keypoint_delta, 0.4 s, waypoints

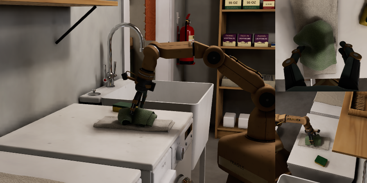R -8 349 1380, -28 95 12, 28 -4 96, 91, tips 0 -53 122, 10 51 123, -10 52 123. Camera 415, 0 20 98, 100 1 0

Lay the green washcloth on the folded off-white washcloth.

R502475544466489510486491513t500500500i500500500m500500500
